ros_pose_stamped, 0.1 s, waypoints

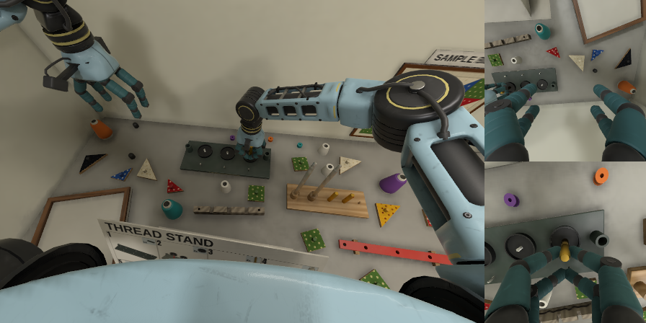R 490 12 65, 1 0 -100, -17 -98 0, 7, tips 18 -12 128, 19 11 129, -19 5 126, -19 -5 126. L 434 317 313, 0 -1 -100, 13 99 0, 80, tips 18 48 131, 19 -48 131, -19 -49 131, -19 48 131. Base. Head 5 59. Camera 120 7 620, 51 4 -86, 9 -100 0
right_pose: {position: {x: 0.4901, y: 0.0116, z: 0.0653}, orientation: {x: 0.996, y: -0.087, z: 0.004, w: 0.001}}
right_gripper: {position: 0.0068}
right_thumb: {thumb_x: 0.0184, thumb_y: -0.0118, thumb_z: 0.1283}
right_index: {index_x: 0.0186, index_y: 0.0112, index_z: 0.1286}
right_middle: {middle_x: -0.0186, middle_y: 0.0049, middle_z: 0.1260}
right_ring: {ring_x: -0.0186, ring_y: -0.0049, ring_z: 0.1262}
left_pose: {position: {x: 0.4338, y: 0.3166, z: 0.3130}, orientation: {x: 0.063, y: 0.998, z: -0.003, w: 0.002}}
left_gripper: {position: 0.0804}
left_thumb: {thumb_x: 0.0181, thumb_y: 0.0482, thumb_z: 0.1308}
left_index: {index_x: 0.0186, index_y: -0.0484, index_z: 0.1309}
left_middle: {middle_x: -0.0186, middle_y: -0.0485, middle_z: 0.1310}
left_ring: {ring_x: -0.0186, ring_y: 0.0484, ring_z: 0.1312}
base: {forward: 0.0000, left: 0.0000, turn_left: 0.000}
head: {pan: 0.085, tilt: 1.028}

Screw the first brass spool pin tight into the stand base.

right_pose: {position: {x: 0.4901, y: 0.0116, z: 0.0633}, orientation: {x: 0.997, y: -0.083, z: 0.002, w: 0.001}}
right_gripper: {position: 0.0003}
right_thumb: {thumb_x: 0.0184, thumb_y: -0.0098, thumb_z: 0.1273}
right_index: {index_x: 0.0186, index_y: 0.0073, index_z: 0.1266}
right_middle: {middle_x: -0.0186, middle_y: 0.0020, middle_z: 0.1246}
right_ring: {ring_x: -0.0186, ring_y: -0.0020, ring_z: 0.1248}
left_pose: {position: {x: 0.4341, y: 0.3165, z: 0.3132}, orientation: {x: 0.060, y: 0.998, z: 0.000, w: 0.002}}
left_gripper: {position: 0.0800}
left_thumb: {thumb_x: 0.0182, thumb_y: 0.0484, thumb_z: 0.1308}
left_middle: {middle_x: -0.0186, middle_y: -0.0485, middle_z: 0.1309}
left_ring: {ring_x: -0.0186, ring_y: 0.0484, ring_z: 0.1311}
base: {forward: -0.0001, left: 0.0000, turn_left: -0.001}
head: {pan: 0.082, tilt: 1.027}
